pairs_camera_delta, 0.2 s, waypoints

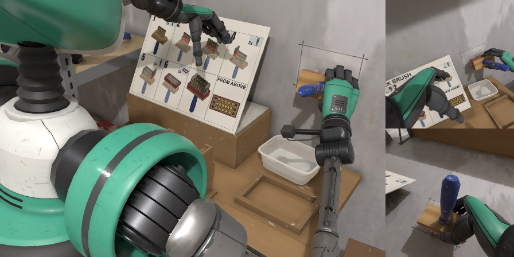R 333 -103 965, 17 -28 94, 17 -94 -31, 54, tips 15 9 125, 21 78 125, 4 78 125, -12 78 122, -28 79 110. L 51 -192 941, 40 82 41, -62 57 -53, 96, tips 15 12 123, 21 -104 125, 4 -106 126, -12 -107 122, -28 -105 102. Base. Camera 692, -1 -85 -53

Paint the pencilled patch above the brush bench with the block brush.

R: position x=-3 y=-2 z=+4 rotation rx=-0.1 ry=-0.1 rz=+0.1 grip=-15 thumb thumb_x=+2 thumb_y=+33 thumb_z=-6 index index_x=+0 index_y=-16 index_z=-3 middle middle_x=+0 middle_y=-6 middle_z=-2 ring ring_x=+0 ring_y=-4 ring_z=+0 little little_x=+0 little_y=+0 little_z=+0 | L: position x=+0 y=+0 z=+1 thumb thumb_x=+0 thumb_y=+0 thumb_z=-1 index index_x=+0 index_y=-2 index_z=-1 middle middle_x=+0 middle_y=+0 middle_z=+0 ring ring_x=+0 ring_y=+0 ring_z=+0 little little_x=+0 little_y=+0 little_z=+0 | base forward=+0 left=+0 turn_left=+0.0
